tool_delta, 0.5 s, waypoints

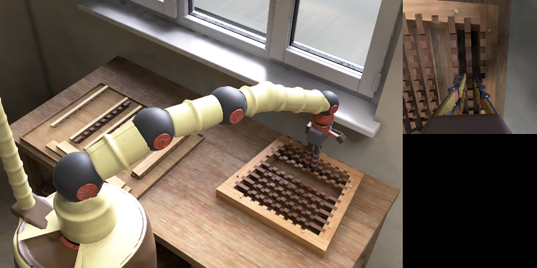R 409 1333 1281, 0 100 0, 60 0 80, 20. Base. Camera 1388, 0 68 73, 100 0 0

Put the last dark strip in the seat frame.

R499499473 B500500500
